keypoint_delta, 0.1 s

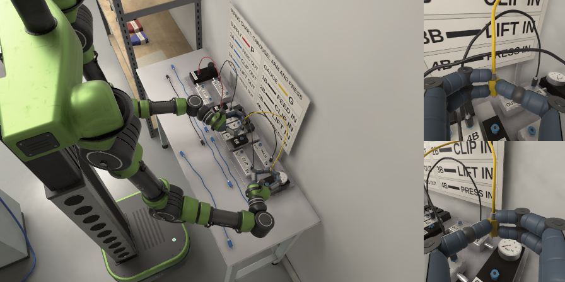R 241 1137 595, 54 6 84, 84 -9 -54, 4, tips 0 -11 129, 12 10 131, -12 11 131. L 149 1137 823, 99 14 2, 0 11 -99, 3, tips 0 9 126, 12 -11 131, -12 -11 131. Base. Camera 2105, 0 84 54, 100 0 0

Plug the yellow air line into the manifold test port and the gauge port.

R500525500504499497496500502t500508497i500490493m500486488 L500525500500499504500500495t500486491i500515491m500515491 B500500500
